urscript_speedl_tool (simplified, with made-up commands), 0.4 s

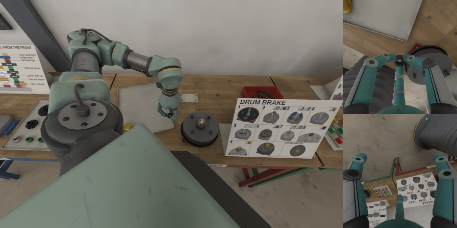R 523 221 -147, 0 100 0, -67 0 74, 142, tips 0 -82 147, 71 41 147, -71 41 147. L -7 517 373, -1 100 0, 47 0 89, 19, tips 0 16 146, 15 -9 146, -16 -9 147. Base. Head 48 54. Camera 680, 0 81 59, 100 0 0

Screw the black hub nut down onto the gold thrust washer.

right: speedl(in_tool([0.000, 0.000, 0.000, 0.00, 0.00, 0.00]), a=5)
right: rq_move(0)
right: set_thumb([0.000, 0.000, 0.000])
right: set_index([0.000, 0.000, 0.000])
right: set_middle([0.000, 0.000, 0.000])
left: speedl(in_tool([-0.053, 0.016, -0.025, 0.01, 0.00, -0.63]), a=5)
left: rq_move(248)
left: set_thumb([0.000, 0.000, 0.000])
left: set_index([0.000, 0.000, 0.000])
left: set_middle([0.000, 0.000, 0.000])
set_base([0.000, 0.000, 0.000])
set_head([0.00, 0.00])
